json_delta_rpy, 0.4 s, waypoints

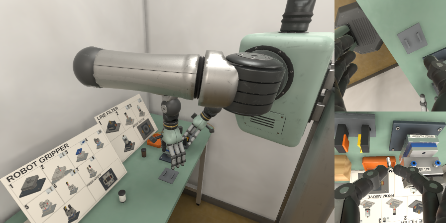R 471 -167 130, 51 26 -82, -42 91 3, 7, tips 0 -13 144, 23 95 136, 0 12 146, -23 93 137. L 363 125 204, 0 1 -100, 94 -34 0, 99, tips 0 59 145, 23 -58 147, 0 -58 147, -23 -58 147. Base. Camera -38 609 714, 59 -68 -43, -76 -65 0

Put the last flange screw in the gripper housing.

{"right": {"position": {"x": -3.3, "y": 72.1, "z": -9.5}, "rotation": {"roll": 2.7, "pitch": -5.4, "yaw": -8.2}, "grip": 0.00, "thumb": {"thumb_x": 0.0, "thumb_y": 1.5, "thumb_z": -0.7}, "index": {"index_x": 0.0, "index_y": 2.4, "index_z": -1.3}, "middle": {"middle_x": 0.0, "middle_y": -2.3, "middle_z": -1.0}, "ring": {"ring_x": 0.0, "ring_y": 3.7, "ring_z": -3.1}}, "left": {"position": {"x": 0.7, "y": 0.9, "z": -0.4}, "thumb": {"thumb_x": 0.0, "thumb_y": 0.2, "thumb_z": -0.1}, "index": {"index_x": 0.0, "index_y": -0.4, "index_z": -0.1}, "middle": {"middle_x": 0.0, "middle_y": -0.4, "middle_z": -0.1}, "ring": {"ring_x": 0.0, "ring_y": -0.4, "ring_z": -0.1}}}
